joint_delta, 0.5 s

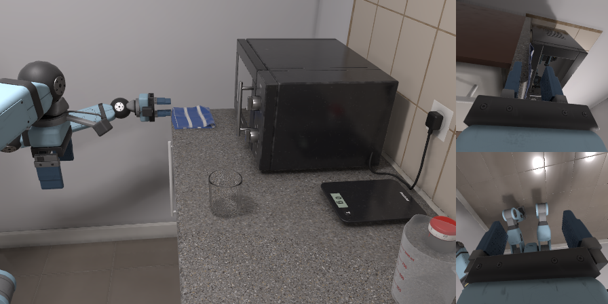R joints 103 33 -87 100 -78 98 -112, 573 -139 186, 0 0 -100, 0 -100 0, 94. L joints 28 35 -2 73 -116 15 59, 791 593 3, 100 0 0, 0 0 100, 35. Torso joints 217. Camera 788 -878 617, 14 87 -48, 99 -14 3

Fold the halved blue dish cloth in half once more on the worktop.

R501500500500501501500500 L573499436411587473424496
